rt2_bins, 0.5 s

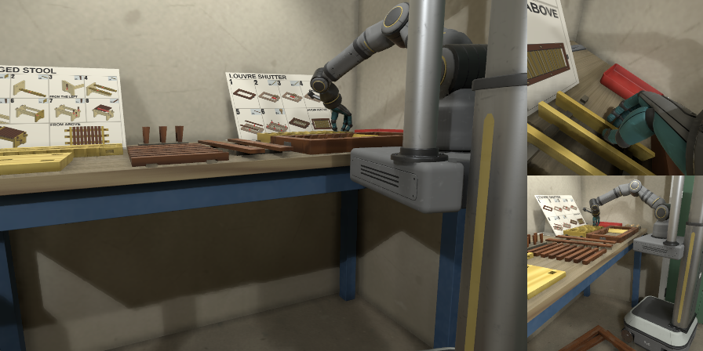R 624 49 835, 27 3 -96, 21 -98 3, 13, tips 13 27 104, 18 53 106, 3 52 105. Base. Camera -605 500 893, 98 -13 -17, -14 -99 -2

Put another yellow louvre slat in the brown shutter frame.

0 128 128 128 128 128 128 244 128 131 128 128 122 127 128 125 128 128 128 128
